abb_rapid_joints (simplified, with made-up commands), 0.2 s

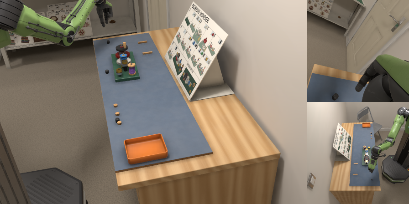R joints 49 -13 69 -83 -14, 694 -14 142, 0 0 -100, 93 36 0, 17, tips 15 24 124, 15 69 125, 6 43 74, -10 40 66. Torso joints 700. Base. Camera -566 -1233 780, 67 50 -55, 56 -82 -6
MoveAbsJ [49.0,-12.8,69.0,-82.6,-14.1], v10, fine, tool0;
g_MoveTo 17.0;
Set_thumb [15.0,24.5,124.5];
Set_index [15.2,69.4,125.5];
Set_middle [6.3,43.5,74.1];
Set_ring [-10.3,40.0,65.7];
Set_torso [700.3];
Set_base [0.0,0.0,0.0];

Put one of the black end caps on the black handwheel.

MoveAbsJ [48.9,-12.7,69.2,-82.7,-14.1], v200, fine, tool0;
g_MoveTo 16.6;
Set_thumb [15.2,24.3,124.5];
Set_index [15.3,69.4,125.3];
Set_middle [6.2,43.8,73.8];
Set_ring [-10.3,40.0,65.8];
Set_base [0.0,0.0,2.6];
